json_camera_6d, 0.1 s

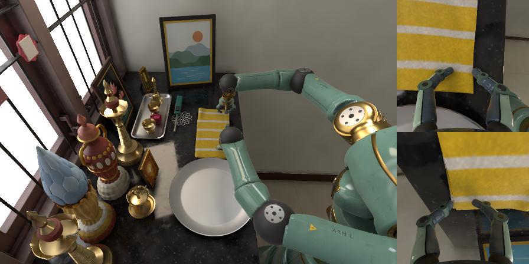R 112 -85 951, 3 49 87, -100 -2 5, 24, tips 0 -18 96, 0 17 97. L 102 61 812, 6 25 97, 100 1 -6, 24, tips 0 18 96, 0 -17 97. Camera 644, -1 -69 -72
{"right": {"position": [0.112, -0.085, 0.951], "rotation": [-0.038, 0.872, -0.487, -0.999, -0.018, 0.045], "gripper": 0.024, "thumb": [0.000, -0.018, 0.096], "index": [0.000, 0.017, 0.097]}, "left": {"position": [0.102, 0.061, 0.812], "rotation": [0.020, -0.969, 0.246, 0.998, 0.006, -0.059], "gripper": 0.024, "thumb": [0.000, 0.018, 0.096], "index": [0.000, -0.017, 0.097]}}

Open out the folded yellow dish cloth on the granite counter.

{"right": {"position": [0.112, -0.085, 0.951], "rotation": [-0.038, 0.872, -0.487, -0.999, -0.018, 0.045], "gripper": 0.023, "thumb": [0.000, -0.018, 0.097], "index": [0.000, 0.017, 0.097]}, "left": {"position": [0.102, 0.061, 0.813], "rotation": [0.021, -0.969, 0.246, 0.998, 0.006, -0.059], "gripper": 0.024, "thumb": [0.000, 0.018, 0.097], "index": [0.000, -0.018, 0.097]}}
